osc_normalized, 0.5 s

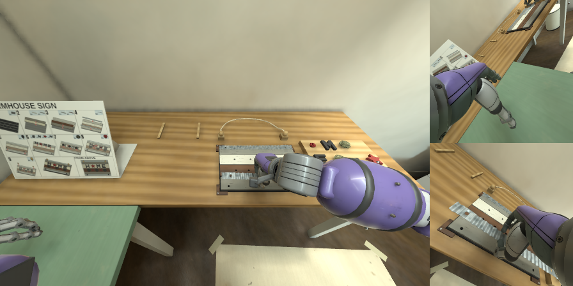R 413 -148 63, 0 0 -100, 100 0 0, 10, tips 17 29 107, 18 63 108, 6 45 63, -10 43 56. L 191 458 108, 0 0 -100, -86 50 0, 96, tips 15 12 123, 21 -106 124, 4 -106 125, -13 -107 122. Base. Head 0 47. Camera 162 0 500, 69 0 -73, 0 -100 0

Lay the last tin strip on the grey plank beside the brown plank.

[0.022, -0.001, -0.330, -0.001, -0.001, 0.013, 1.00, 0.000, 0.000, 0.000, 0.000, 0.000, 0.000, 0.000, 0.000, 0.000, 0.000, 0.000, 0.000, 0.000, 0.000, 0.000, 0.000, 0.000, 0.000, -1.00, 0.000, 0.000, 0.000, 0.000, 0.000, 0.000, 0.000, 0.000, 0.000, 0.000, 0.000, 0.000, -0.002, 0.000, 0.000, 0.000, 0.000]
